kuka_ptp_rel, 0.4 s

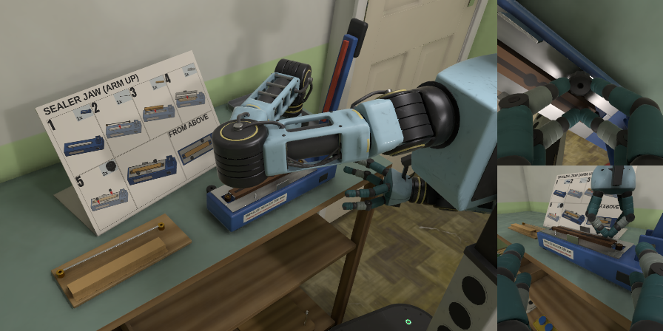R joints -29 11 -66 118 -68 -8 135, 206 196 92, 56 83 -2, 83 -56 1, 112, tips 19 -66 131, 19 66 131, -19 66 131, -19 -66 131. L joints 42 81 -47 133 -98 91 12, 349 294 85, 0 0 -100, 80 -60 0, 19, tips 18 18 131, 19 -17 131, -19 -6 127, -19 6 127. Torso joints 653. Base. Camera -430 750 757, 71 -33 -62, -39 -92 4

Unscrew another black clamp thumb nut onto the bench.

L: PTP_REL {A1 -0.04, A2 -2.45, A3 0.91, A4 -1.68, A5 -0.69, A6 1.65, A7 28.38}
L: GRIP(3.7)
L: SET_thumb({thumb_x -0.1, thumb_y 1.3, thumb_z 0.2})
L: SET_index({index_x 0.0, index_y -2.0, index_z 1.0})
L: SET_middle({middle_x 0.0, middle_y -1.1, middle_z 0.2})
L: SET_ring({ring_x 0.0, ring_y 2.1, ring_z 0.3})
